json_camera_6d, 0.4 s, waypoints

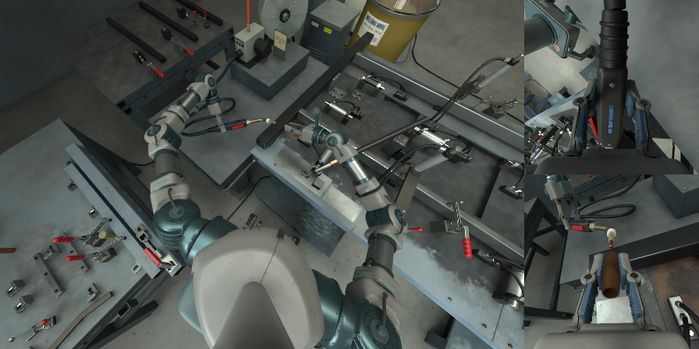R 125 -213 784, -71 -39 59, 70 -51 50, 19. L -197 -245 900, 21 70 68, -6 -69 72, 36. Base. Camera 952, 0 -37 -93
{"right": {"position": [0.125, -0.213, 0.784], "rotation": [-0.101, -0.765, -0.636, 0.699, -0.510, 0.502], "gripper": 0.019}, "left": {"position": [-0.197, -0.245, 0.900], "rotation": [-0.977, 0.189, 0.103, -0.057, -0.689, 0.723], "gripper": 0.036}, "base": [0.000, 0.000, 0.000]}

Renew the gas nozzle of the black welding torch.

{"right": {"position": [0.214, -0.103, 0.714], "rotation": [-0.361, -0.744, -0.562, 0.642, -0.635, 0.430], "gripper": 0.001}, "left": {"position": [-0.174, -0.266, 0.917], "rotation": [-0.833, 0.552, -0.031, -0.422, -0.600, 0.680], "gripper": 0.000}, "base": [0.000, 0.000, 0.000]}
